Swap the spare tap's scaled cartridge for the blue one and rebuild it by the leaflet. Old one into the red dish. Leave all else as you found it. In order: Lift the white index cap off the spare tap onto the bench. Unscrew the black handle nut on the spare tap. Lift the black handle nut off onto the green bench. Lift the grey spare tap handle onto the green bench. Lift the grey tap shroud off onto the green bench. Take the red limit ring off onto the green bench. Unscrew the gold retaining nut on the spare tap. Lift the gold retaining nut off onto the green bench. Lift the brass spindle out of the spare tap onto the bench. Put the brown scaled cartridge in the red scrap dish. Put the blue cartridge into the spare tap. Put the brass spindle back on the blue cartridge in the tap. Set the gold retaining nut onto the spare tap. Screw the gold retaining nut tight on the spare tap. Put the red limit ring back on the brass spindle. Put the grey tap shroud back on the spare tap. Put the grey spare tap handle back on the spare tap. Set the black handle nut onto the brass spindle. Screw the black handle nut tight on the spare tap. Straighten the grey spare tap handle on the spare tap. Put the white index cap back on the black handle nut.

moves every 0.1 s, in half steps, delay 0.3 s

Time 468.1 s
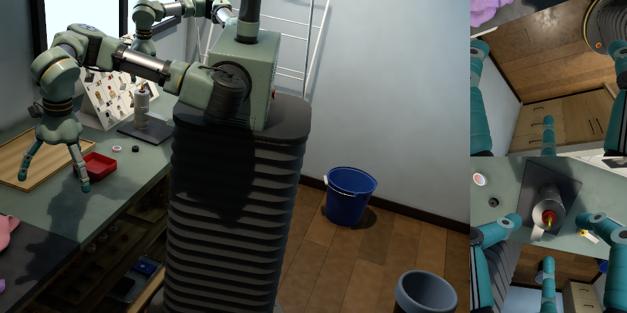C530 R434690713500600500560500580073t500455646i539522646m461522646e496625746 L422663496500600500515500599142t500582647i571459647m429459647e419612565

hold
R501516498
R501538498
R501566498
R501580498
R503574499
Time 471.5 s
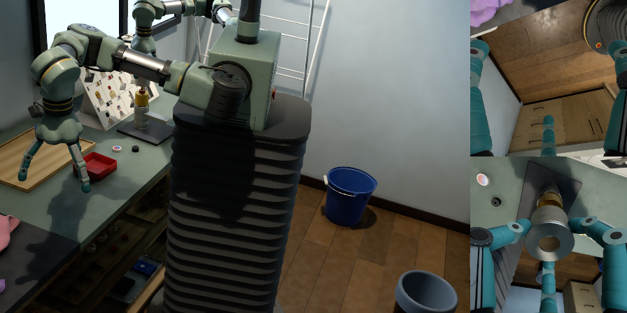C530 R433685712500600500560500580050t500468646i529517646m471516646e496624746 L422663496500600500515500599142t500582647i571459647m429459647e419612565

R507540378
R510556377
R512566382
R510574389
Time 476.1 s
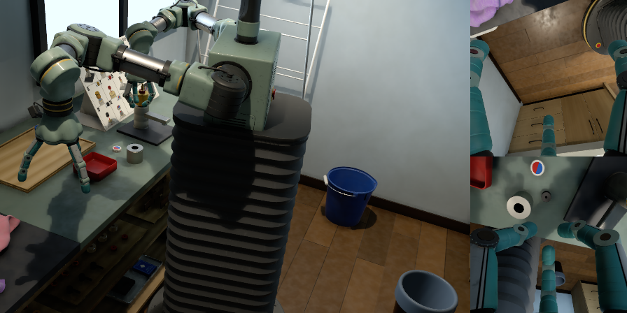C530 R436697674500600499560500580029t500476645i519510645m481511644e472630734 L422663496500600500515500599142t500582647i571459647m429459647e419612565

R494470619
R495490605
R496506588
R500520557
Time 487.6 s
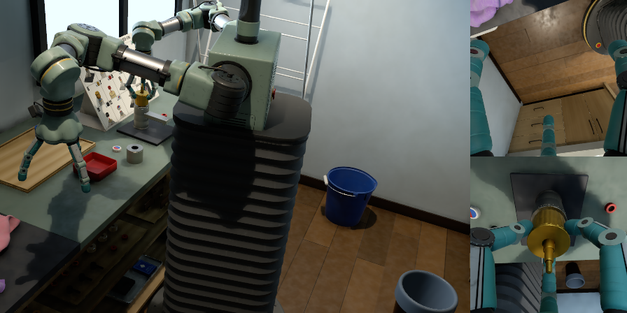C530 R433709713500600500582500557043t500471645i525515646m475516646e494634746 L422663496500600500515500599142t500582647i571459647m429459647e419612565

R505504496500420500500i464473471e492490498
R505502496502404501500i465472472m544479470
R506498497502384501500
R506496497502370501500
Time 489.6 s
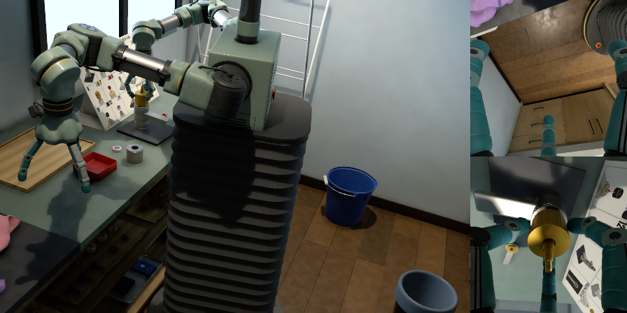C530 R433709713500600500437500578055t500464646i530518646m470518646e493629745 L422663496500600500515500599142t500582647i571459647m429459647e419612565

R502496497500646500500
R504498498500648500500m499500500
R504498498500648500500
R503498499500646500500
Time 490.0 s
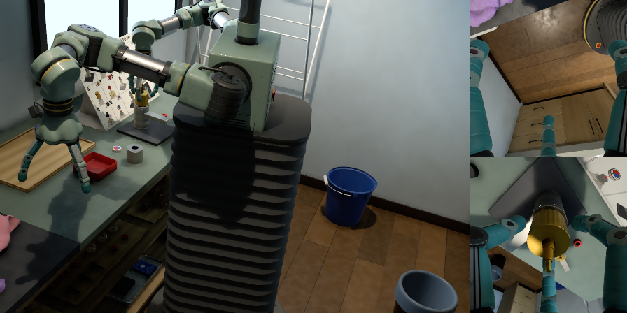C530 R433709713500600500510500600062t500461647i534520646m466520646e493631746 L422663496500600500515500599142t500582647i571459647m429459647e420613565

R501496498502646501500
R501498498500646500500e497512498
R502496497500646500500
R502496497500646500500
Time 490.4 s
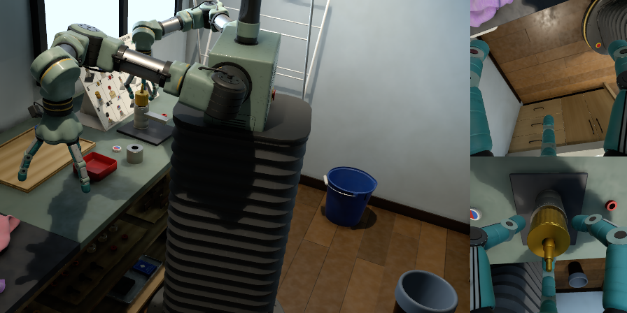C530 R433709713500600499589500545063t500460646i534520646m465520646e494634746 L422663496500600500515500599142t500582647i571459647m429459647e420613565

R504498498500646500500
R503498499500646500500
R503498499500646500500
R501496498500648500500
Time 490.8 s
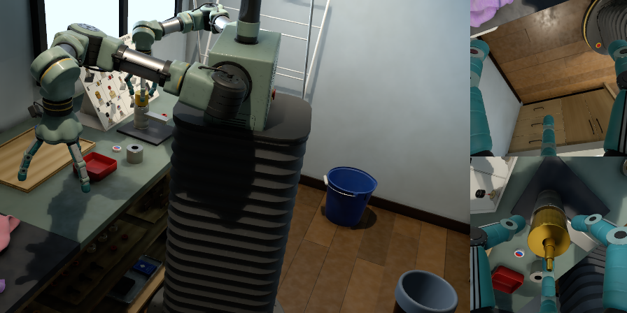C530 R433709713500600500591500459063t500460646i534520646m465520646e495636746 L422663496500600500515500599142t500582647i571459647m429459647e420612565

R501498498500648500500
R501496498500646500500e495512497
R501498498500646500500
R502496497500646500500
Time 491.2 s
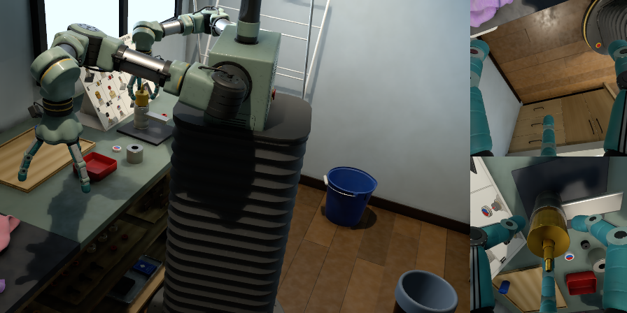C530 R433709714500600500525500403063t500460646i534520646m465520646e496640746 L422663496500600500515500599142t500582647i571459647m429459647e419612565

R502498497500646500500
R502496497500638500500t500504500i497498500m503498500
R502498497500598500500i496498500m504498500
R503498499500552500500t500504500i496498500
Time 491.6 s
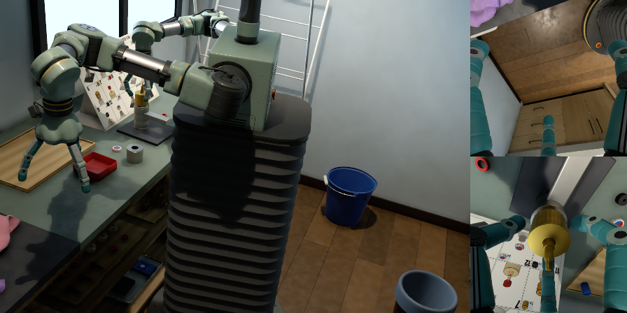C530 R433709713500600500440500420063t500460646i534520646m465520646e496642746 L422663496500600500515500599142t500582647i571459647m429459647e420612565

Rt500504500i496498500m504498500
Rt500504500i496498500m504498500
Rt500504500i496498500m504498500
Rt500504500i496498500m504498500
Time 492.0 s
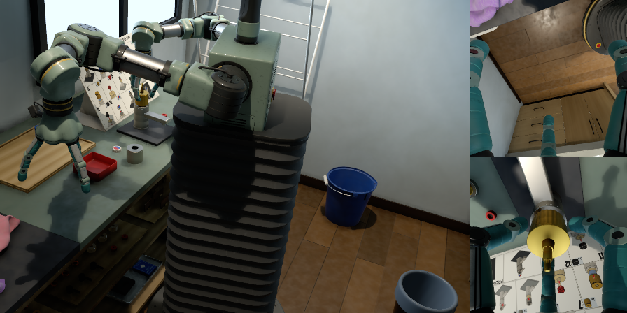C530 R433709713500600500404500473056t500464646i531518646m468518646e496645745 L422663496500600500515500599142t500582647i571459647m429459647e420612565

Rt500504500i501500500m501500500
R502496497500492500500t500513496i483490493m516491494
R502496497500454500500t500526488i467481481m532482482
R502496497500410500500t500535480i457475468m542476469
R501496498500376500500i459475469
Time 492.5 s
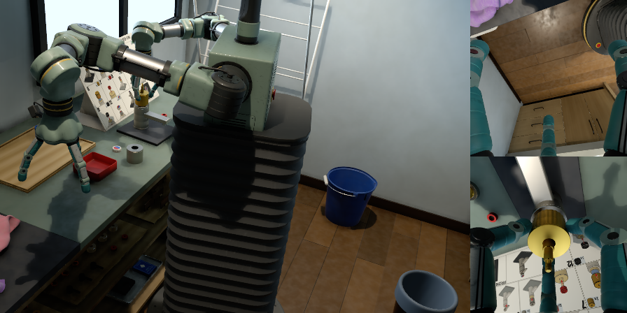C530 R433709713500600500403500474048t500468647i528516647m472516647e496645745 L422663496500600500515500599142t500582647i571459647m429459647e420612565

R501494498500366500500e493478501
R502494497500364500500t500533482i461473470m542478470
R502494497500364500500
R502494497500362500500
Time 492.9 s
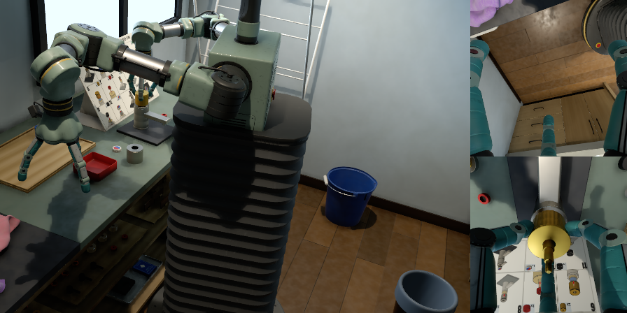C530 R433709714500600500423500436043t500471646i524517646m473514646e496644746 L422663496500600500515500599142t500582647i571459647m429459647e420612565

R502494497500362500500
R502494497500362500500
R502494497500364500500
R502494497500364500500m542479470
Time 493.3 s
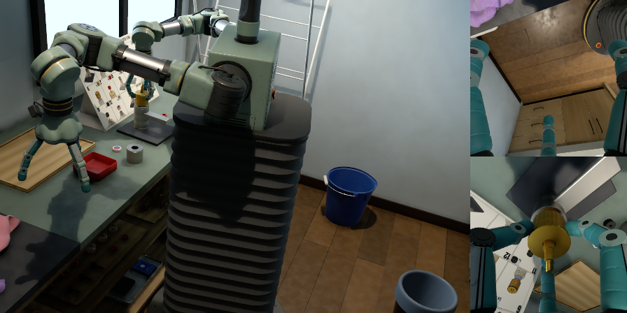C530 R433709714500600500495500400043t500471646i525517646m473514646e495640746 L422663496500600500515500599142t500582647i571459647m429459647e419612565

R503494495500364500500e491478500
R503494495500362500500
R505494496500362500500
R504494498500364500500
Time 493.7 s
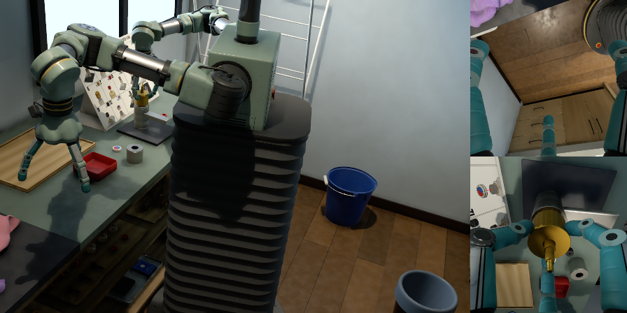C530 R433709714500600500571500429043t500471646i525517646m473514646e495638746 L422663496500600500515500599142t500582647i571459647m429459647e419612565

R504494498500364500500i461473469m542479470
R504494498500364500500
R504494498500362500500
R504494498500364500500
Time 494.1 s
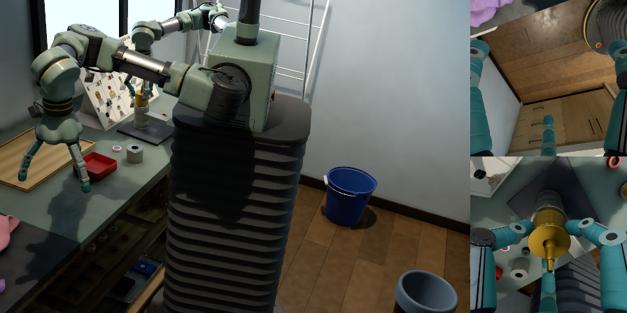C530 R433709713500600500600500505043t500471646i525516646m474514646e494635746 L422663496500600500515500599142t500582647i571459647m429459647e420613565

R503494499500364500500
R503494499500364500500e492484498
R503494499500362500500
R503494499500362500500
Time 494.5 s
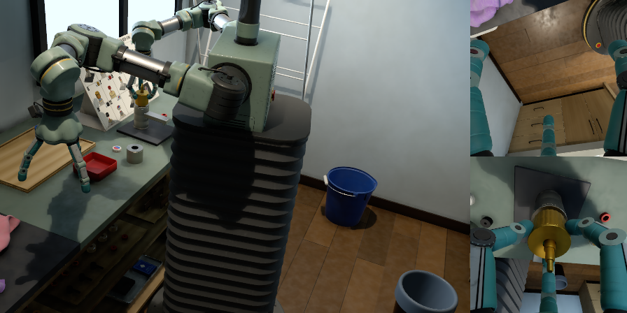C530 R433709713500600500571500570043t500471646i526516646m474515646e494633746 L422663496500600500515500599142t500582647i571459647m429459647e420613565

R503494499500364500500
R503494499500364500500
R503494499500364500500e491480495
R501494498500362500500
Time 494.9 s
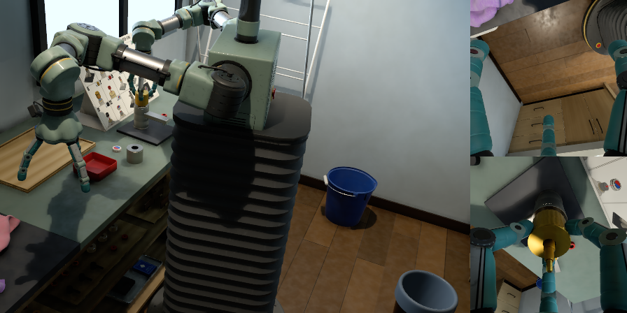C530 R433709713500600500485500599043t500471646i526516646m474515646e493630745 L422662496500600500515500599142t500582647i571459647m429459647e419612565

R501494498500370500500t500526488i468478480m533483481
R501494498500410500500t500509497i488492496m513494496
R501494498500464500500t500499500i501500500m499500500
R502496497500540500500t500498500i501501500m499501500
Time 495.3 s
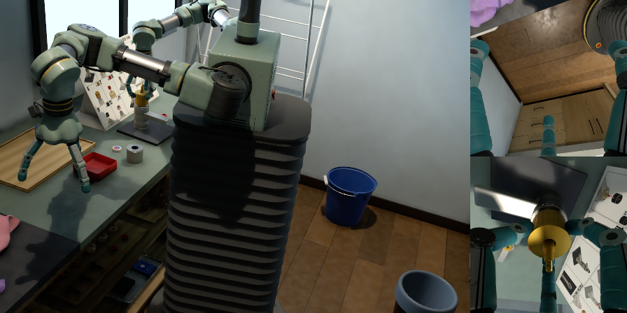C530 R433709713500600500424500564043t500471646i526516646m474515646e493627745 L422663496500600500515500599142t500582647i571459647m429459647e420613565

R502496497500598500500t500498500i502501500m498502500
R504498498500634500500t500497500i503502500m497502500
R503498499500644500500t500493500i507504500m493503500
R503498499500646500500i506503500m494503500
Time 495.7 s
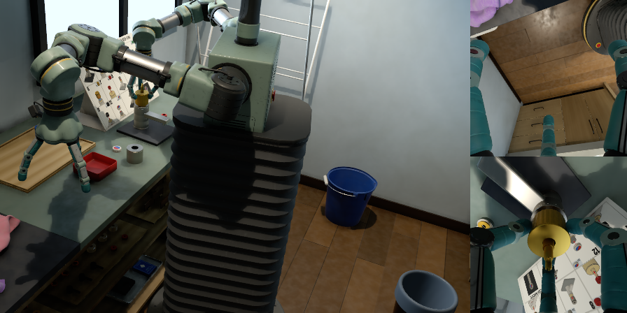C530 R433708713500600500404500527048t500468646i528516647m472516646e493626745 L422663496500600500515500599142t500582647i571459647m429459647e420613565

R501496498500646500500
R503496499500646500500e496512500
R503498499500646500500
R503496499500646500500
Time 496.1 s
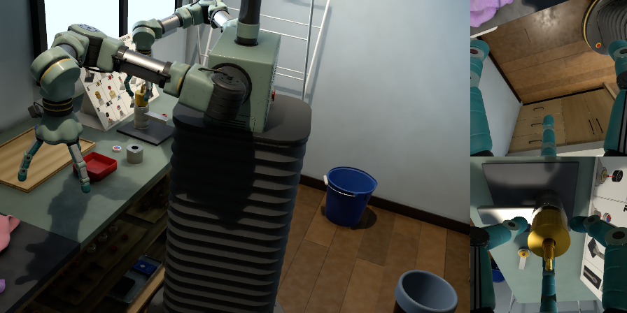C530 R433708713500600500446500584058t500463646i532519647m468519646e493629745 L422663496500600500515500599142t500582647i571459647m429459647e420613565

R502498497500646500500
R502498497500646500500
R501498498500648500500
R503498499500648500500e498514499
